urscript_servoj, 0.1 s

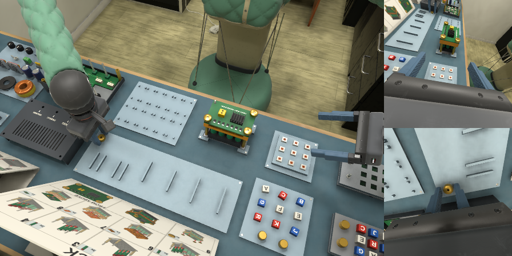R joints 106 35 -111 88 -77 79 -41, 880 -175 17, 0 0 -100, 100 0 0, 29. L joints 77 73 -71 101 148 -69 108, 727 373 137, 0 -91 -41, -100 0 0, 96. Torso joints 459. Base. Camera 1134 222 698, -47 -21 -86, -38 93 -1
servoj([1.8491, 0.6121, -1.9348, 1.5285, -1.3366, 1.3715, -0.7201]) # right
rq_move(189) # right
servoj([1.3445, 1.2785, -1.2441, 1.7578, 2.5877, -1.1970, 1.8783]) # left
rq_move(32) # left
set_torso([0.459])
set_base([0.000, 0.000, 0.0000])

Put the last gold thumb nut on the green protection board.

servoj([1.8496, 0.6118, -1.9349, 1.5276, -1.3357, 1.3731, -0.7208]) # right
rq_move(255) # right
